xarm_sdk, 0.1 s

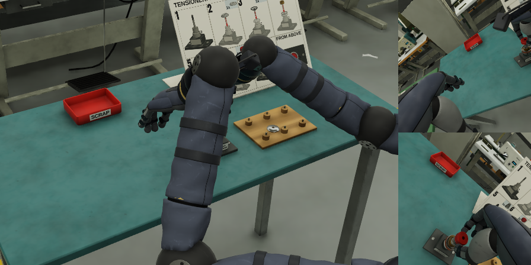R 700 0 115, 0 1 -100, 99 -12 -1, 12, tips 15 27 124, 15 65 126, 6 44 74, -10 40 66, -21 39 60. L 562 241 228, 0 0 -100, -100 0 0, 96, tips 15 12 123, 21 -106 124, 4 -106 125, -13 -107 122, -28 -104 102. Base. Camera -95 804 852, 60 -56 -58, -67 -74 3
right.set_servo_cartesian([700.4, 0.5, 115.4, -179.7, -0.7, 83.3])
right.set_gripper_position(110)
right.move_thumb(15.0, 27.1, 124.5)
right.move_index(14.9, 65.4, 126.1)
right.move_middle(6.4, 43.9, 73.8)
right.move_ring(-9.5, 40.5, 65.7)
right.move_little(-21.0, 38.9, 59.8)
left.set_servo_cartesian([562.2, 240.8, 228.3, 180.0, 0.0, -90.0])
left.set_gripper_position(850)
left.move_thumb(15.0, 12.0, 123.1)
left.move_index(21.1, -105.7, 124.2)
left.move_middle(4.0, -106.2, 125.3)
left.move_ring(-12.6, -106.9, 121.5)
left.move_little(-28.2, -104.4, 102.2)
base.move(0.0, 0.0, 0.0)

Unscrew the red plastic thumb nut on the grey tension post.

right.set_servo_cartesian([700.2, 0.5, 115.2, -179.6, -0.7, 83.3])
right.set_gripper_position(0)
right.move_thumb(16.0, 37.0, 122.3)
right.move_index(16.9, 55.4, 123.1)
right.move_middle(6.4, 43.9, 70.8)
right.move_ring(-9.5, 40.5, 62.7)
right.move_little(-21.0, 38.9, 56.8)
left.set_servo_cartesian([562.2, 240.7, 228.4, 180.0, 0.0, -90.0])
